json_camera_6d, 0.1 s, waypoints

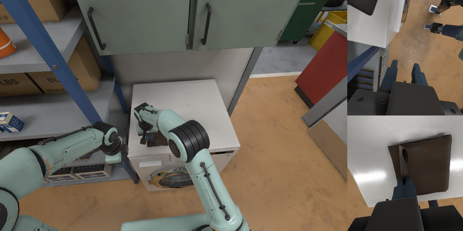R -125 119 835, 0 59 81, 99 -11 8, 5. L -221 191 671, -1 60 80, 13 79 -60, 32. Camera 767, 0 -60 -80
{"right": {"position": [-0.125, 0.119, 0.835], "rotation": [-0.132, -0.798, 0.588, 0.991, -0.106, 0.078], "gripper": 0.005}, "left": {"position": [-0.221, 0.191, 0.671], "rotation": [0.991, -0.104, 0.085, 0.134, 0.790, -0.598], "gripper": 0.032}}

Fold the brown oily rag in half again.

{"right": {"position": [-0.126, 0.121, 0.838], "rotation": [-0.130, -0.801, 0.584, 0.991, -0.103, 0.080], "gripper": 0.003}, "left": {"position": [-0.220, 0.191, 0.671], "rotation": [0.991, -0.104, 0.085, 0.134, 0.790, -0.598], "gripper": 0.033}}
